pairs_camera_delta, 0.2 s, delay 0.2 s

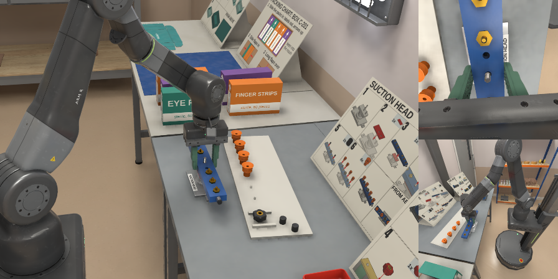R -13 65 1322, -3 86 52, -97 9 -22, 44. Base. Camera 809, 4 -85 -52

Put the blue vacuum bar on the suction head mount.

position x=-1 y=+1 z=+0 rotation rx=+0.0 ry=-0.1 rz=+0.1 grip=+13
